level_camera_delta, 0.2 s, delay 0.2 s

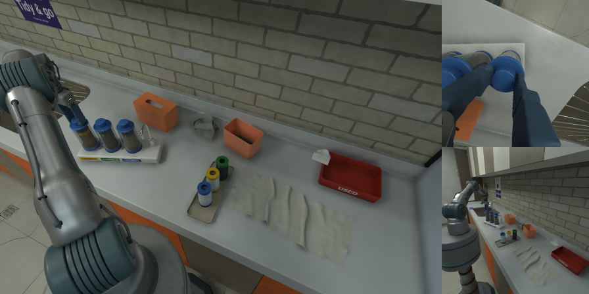R -625 691 739, 0 100 0, -94 0 34, 40. Base. Camera 901, 1 76 65, 100 -1 0

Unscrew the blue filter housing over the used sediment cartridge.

R500498494500464500491 B500500500
